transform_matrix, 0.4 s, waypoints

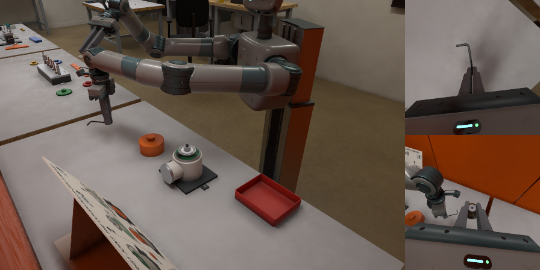R 794 -103 327, 62 56 -56, 67 -74 0, 22. L 744 54 82, 0 0 -100, -43 -90 0, 4. Base. Camera 666 1175 665, -23 -82 -52, -96 27 0
right matrix: 0.412 0.672 0.616 0.794 0.373 -0.741 0.558 -0.103 0.831 0.000 -0.556 0.327; gripper: 0.022
left matrix: 0.904 -0.428 -0.004 0.744 -0.428 -0.904 -0.001 0.054 -0.003 0.002 -1.000 0.082; gripper: 0.004
base: 0.000 0.000 0.000

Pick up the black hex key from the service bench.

right matrix: 0.416 0.663 0.622 0.795 0.369 -0.748 0.551 -0.104 0.831 0.000 -0.556 0.326; gripper: 0.000
left matrix: 0.911 -0.411 -0.011 0.731 -0.411 -0.910 -0.053 0.063 0.011 0.053 -0.999 0.117; gripper: 0.000
